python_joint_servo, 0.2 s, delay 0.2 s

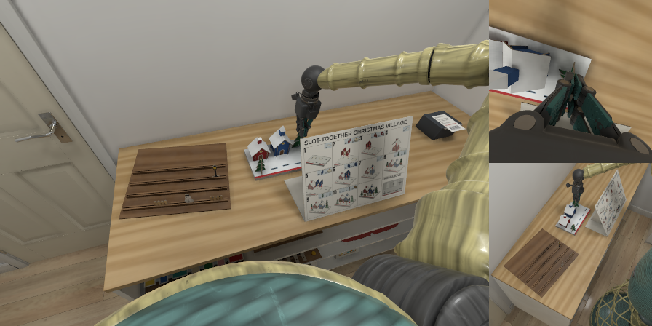R joints 123 65 34 98 101 65 31, 699 -547 115, 0 0 -100, -13 -99 1, 2. Torso joints 745. Base. Head -24 49. Camera 122 -33 741, 61 -26 -75, -40 -92 0
arm.servo_j([2.153, 1.134, 0.600, 1.702, 1.765, 1.127, 0.543])
arm.gripper.move(0.002)
torso.move(0.745)
base.move(0.000, 0.000, 0.000)
head.move(-0.411, 0.847)

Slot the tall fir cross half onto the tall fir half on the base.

arm.servo_j([2.126, 1.127, 0.596, 1.699, 1.756, 1.094, 0.548])
arm.gripper.move(0.000)
